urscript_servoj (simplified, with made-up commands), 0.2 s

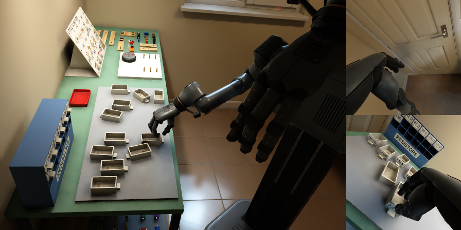R joints -43 28 6 134 4 -54 39, 346 -438 68, 9 -5 -99, 89 -45 11, 20, tips 17 29 123, 25 65 125, 6 65 124, -13 40 67. L joints 106 52 -58 91 80 -98 61, 602 60 581, 0 0 -100, -100 0 0, 96, tips 17 13 122, 29 -106 123, 6 -107 125, -18 -107 121. Torso joints 701. Camera 923 182 812, -57 -55 -61, -75 65 11
right: servoj([-0.7538, 0.4951, 0.1069, 2.3317, 0.0645, -0.9353, 0.6797])
right: rq_move(202)
right: set_thumb([0.017, 0.029, 0.123])
right: set_index([0.025, 0.065, 0.125])
right: set_middle([0.006, 0.065, 0.124])
right: set_ring([-0.013, 0.040, 0.067])
left: servoj([1.8544, 0.9025, -1.0136, 1.5802, 1.4049, -1.7092, 1.0569])
left: rq_move(0)
left: set_thumb([0.017, 0.013, 0.122])
left: set_index([0.029, -0.106, 0.123])
left: set_middle([0.006, -0.107, 0.125])
left: set_ring([-0.018, -0.107, 0.121])
set_torso([0.701])

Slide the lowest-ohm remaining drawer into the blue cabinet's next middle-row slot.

right: servoj([-0.7761, 0.5108, 0.1108, 2.3315, 0.0781, -0.9222, 0.6932])
right: set_index([0.025, 0.065, 0.124])
right: set_middle([0.006, 0.066, 0.124])
left: servoj([1.8550, 0.9016, -1.0141, 1.5792, 1.4044, -1.7092, 1.0566])
